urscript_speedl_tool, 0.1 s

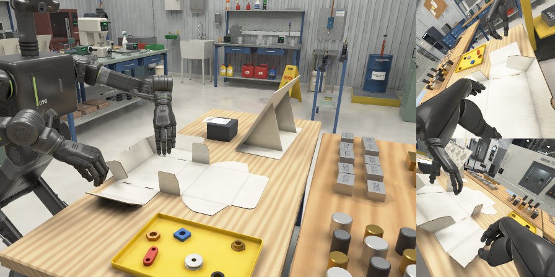R -315 433 815, 11 96 25, 99 -12 4, 12, tips 15 33 124, 21 60 125, 4 60 125, -13 61 122, -28 63 109. L -164 438 1067, 0 100 0, -14 0 99, 96, tips 15 11 123, 21 -105 125, 3 -105 125, -13 -104 122, -28 -103 103. Base. Camera 538, 0 36 93, 100 -1 0

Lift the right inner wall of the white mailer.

speedl(in_tool([-0.100, 0.002, 0.045, 0.06, 0.25, 0.69]), a=5) # right
rq_move(224) # right
set_thumb([0.000, 0.000, 0.000]) # right
set_index([0.000, 0.000, 0.000]) # right
set_middle([0.000, 0.000, 0.000]) # right
set_ring([0.000, 0.000, 0.000]) # right
set_little([0.000, 0.000, 0.000]) # right
speedl(in_tool([0.000, 0.000, 0.000, 0.00, 0.00, 0.00]), a=5) # left
rq_move(0) # left
set_thumb([0.000, 0.000, 0.000]) # left
set_index([0.000, 0.000, 0.000]) # left
set_middle([0.000, 0.000, 0.000]) # left
set_ring([0.000, 0.000, 0.000]) # left
set_little([0.000, 0.000, 0.000]) # left
set_base([0.000, 0.000, 0.00])
